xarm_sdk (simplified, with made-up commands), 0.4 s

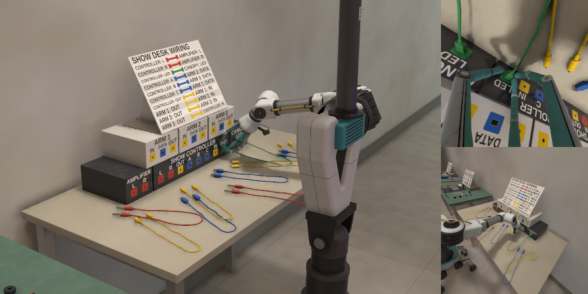R 733 -550 40, 62 5 -79, -9 100 0, 20, tips 0 -35 200, 6 3 199, -6 3 200. Base. Camera -625 1408 940, 54 -76 -35, -81 -58 1
arm.set_servo_cartesian([733.5, -549.7, 40.4, -179.9, 38.3, -174.9])
arm.set_gripper_position(96)
arm.move_thumb(0.0, -35.5, 199.6)
arm.move_index(5.8, 3.0, 199.5)
arm.move_middle(-6.1, 3.1, 199.6)
base.move(0.0, 0.0, 0.0)

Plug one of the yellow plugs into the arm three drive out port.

arm.set_servo_cartesian([689.8, -531.6, 59.6, -177.2, 36.5, -162.4])
arm.set_gripper_position(94)
arm.move_thumb(0.0, -35.4, 199.6)
arm.move_index(5.5, 3.2, 199.4)
arm.move_middle(-5.8, 3.0, 198.9)
